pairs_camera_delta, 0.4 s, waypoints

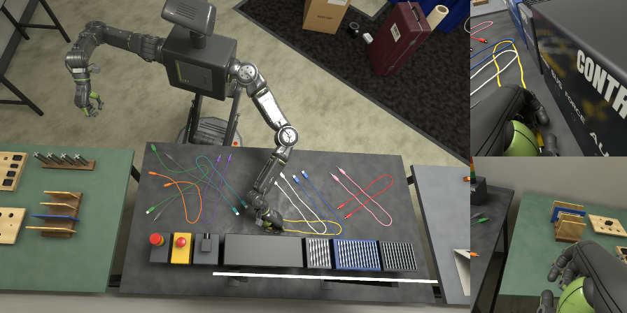R -592 -193 1170, 30 51 81, -36 84 -40, 4, tips 17 33 106, 18 61 108, 6 44 74, -10 40 66, -21 39 59. L 167 353 1230, -10 79 61, -99 -12 -2, 5, tips 18 -33 107, 18 -62 108, 6 -44 75, -10 -40 66, -21 -39 60. Base. Camera 1258, 6 -40 -92

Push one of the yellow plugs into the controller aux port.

R: position x=+0 y=+0 z=+0 thumb thumb_x=+0 thumb_y=+0 thumb_z=+0 index index_x=+0 index_y=+0 index_z=+0 middle middle_x=+0 middle_y=+0 middle_z=+0 ring ring_x=+0 ring_y=+0 ring_z=+0 little little_x=+0 little_y=+0 little_z=+0 | L: position x=+1 y=-21 z=+9 rotation rx=+5.3 ry=-1.3 rz=-3.6 grip=+1 thumb thumb_x=-1 thumb_y=+0 thumb_z=+0 index index_x=+0 index_y=+0 index_z=+0 middle middle_x=+0 middle_y=+0 middle_z=+0 ring ring_x=+0 ring_y=+0 ring_z=+0 little little_x=+0 little_y=+0 little_z=+0 | base forward=+0 left=+0 turn_left=+0.0
